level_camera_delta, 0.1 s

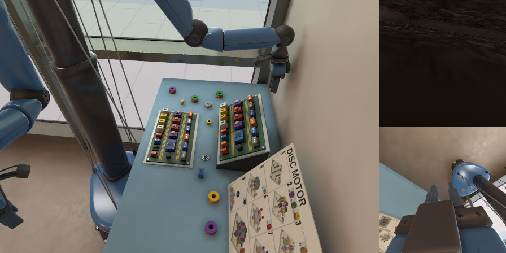R -452 574 243, 0 100 0, -71 0 70, 30. L 358 590 812, 9 100 -1, -15 0 -99, 21. Base. Camera 761, 0 72 70, 100 0 0

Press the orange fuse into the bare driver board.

R500500500500500500500 L489479496500500500490 B500500500
